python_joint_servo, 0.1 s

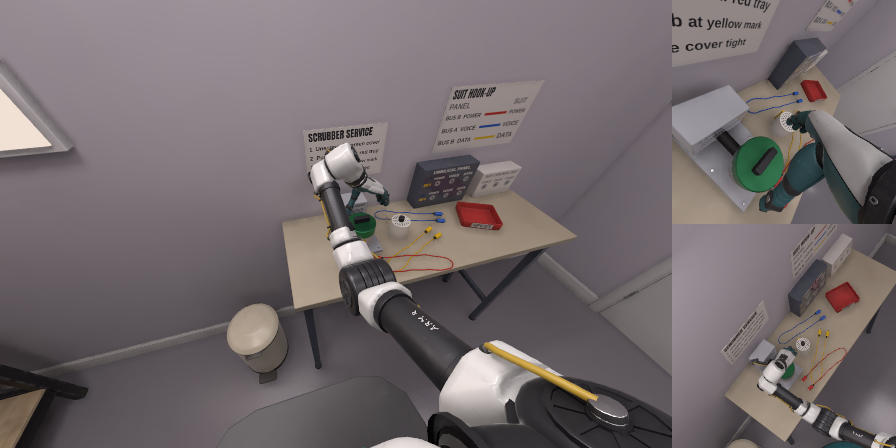R joints 51 -6 62 -39 -102 67, 609 -273 182, -1 3 -100, 27 -96 -3, 96, tips 15 -18 120, 21 112 121, 4 112 122, -13 113 118, -27 105 102. Torso joints 402. Base. Camera 78 -24 658, 69 -19 -70, -27 -96 0
arm.servo_j([0.896, -0.104, 1.084, -0.685, -1.774, 1.165])
arm.gripper.move(0.096)
arm.move_thumb(0.015, -0.018, 0.120)
arm.move_index(0.021, 0.112, 0.121)
arm.move_middle(0.004, 0.112, 0.122)
arm.move_ring(-0.013, 0.113, 0.118)
arm.move_little(-0.027, 0.105, 0.102)
torso.move(0.402)
base.move(0.000, 0.000, 0.000)

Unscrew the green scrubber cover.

arm.servo_j([0.904, -0.130, 1.042, -0.731, -1.754, 1.201])
arm.move_index(0.021, 0.111, 0.120)
arm.move_ring(-0.013, 0.112, 0.118)
arm.move_little(-0.027, 0.108, 0.099)
